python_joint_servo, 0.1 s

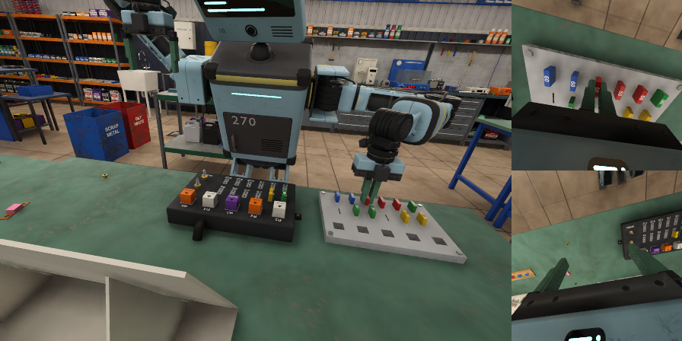R joints 20 136 43 115 -37 91 -132, 350 -253 335, 0 0 -100, 0 100 0, 110. L joints 111 79 -85 128 -93 89 -131, 386 363 38, 0 0 -100, 0 100 0, 8. Torso joints 384. Base. Camera 969 126 371, -89 -12 -44, -17 98 6
right.servo_j([0.344, 2.379, 0.751, 2.003, -0.650, 1.591, -2.312])
right.gripper.move(0.110)
left.servo_j([1.934, 1.378, -1.485, 2.229, -1.621, 1.552, -2.291])
left.gripper.move(0.008)
torso.move(0.384)
base.move(0.000, 0.000, 0.000)

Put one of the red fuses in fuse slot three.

left.servo_j([1.969, 1.379, -1.448, 2.231, -1.573, 1.604, -2.291])
left.gripper.move(0.000)
